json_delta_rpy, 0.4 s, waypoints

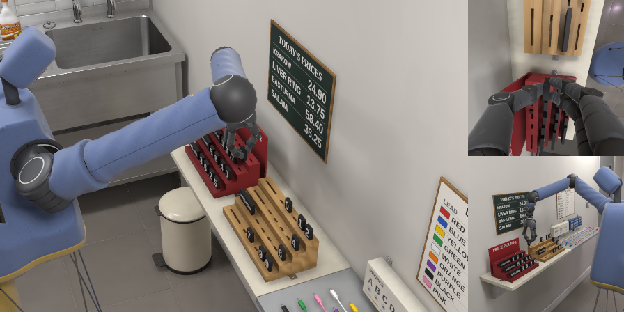R 751 -95 201, 11 -1 -99, -99 8 -11, 7, tips 0 -14 175, 15 16 178, -15 16 178. Base. Camera -111 -1680 1449, 38 72 -58, 89 -46 1

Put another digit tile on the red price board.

{"arm": {"position": {"x": 11.3, "y": 46.7, "z": -39.2}, "rotation": {"roll": 0.5, "pitch": 1.5, "yaw": 0.1}, "grip": 0.00, "thumb": {"thumb_x": 0.0, "thumb_y": 10.0, "thumb_z": -4.0}, "index": {"index_x": 0.0, "index_y": -12.0, "index_z": -5.0}, "middle": {"middle_x": 0.0, "middle_y": -10.4, "middle_z": -4.1}}, "base": {"forward": 0.0, "left": -0.1, "turn_left": 0.0}}
